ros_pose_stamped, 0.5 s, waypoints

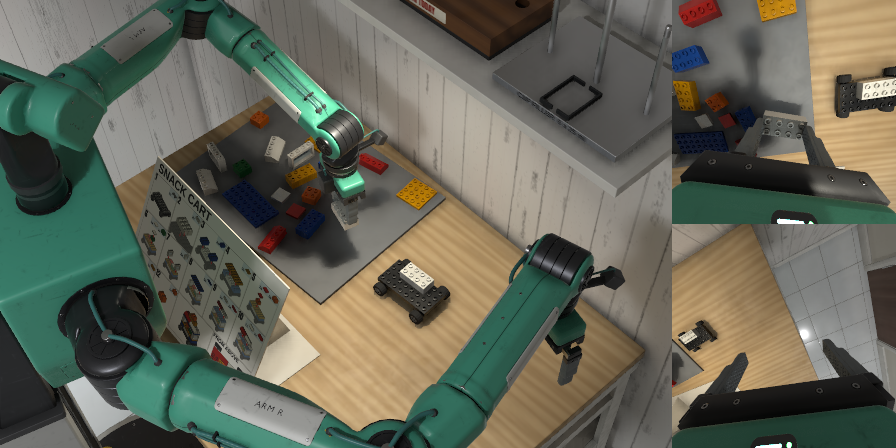R 655 -413 321, 0 0 -100, 0 -100 0, 110. L 566 133 129, 0 1 -100, -1 -100 -1, 57. Base. Camera 116 -1002 1580, 22 59 -78, 90 -42 -6
right_pose: {position: {x: 0.6549, y: -0.4127, z: 0.3206}, orientation: {x: 1.000, y: 0.000, z: -0.001, w: 0.000}}
right_gripper: {position: 0.1100}
left_pose: {position: {x: 0.5664, y: 0.1328, z: 0.1289}, orientation: {x: -1.000, y: 0.003, z: 0.002, w: 0.003}}
left_gripper: {position: 0.0567}
base: {forward: 0.0000, left: 0.0000, turn_left: 0.000}

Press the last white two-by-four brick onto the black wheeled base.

right_pose: {position: {x: 0.6550, y: -0.4130, z: 0.3207}, orientation: {x: 1.000, y: 0.000, z: -0.002, w: 0.000}}
left_pose: {position: {x: 0.5982, y: -0.0083, z: 0.1184}, orientation: {x: -0.992, y: -0.127, z: 0.002, w: -0.002}}
left_gripper: {position: 0.0469}
base: {forward: 0.0002, left: 0.0001, turn_left: 0.000}
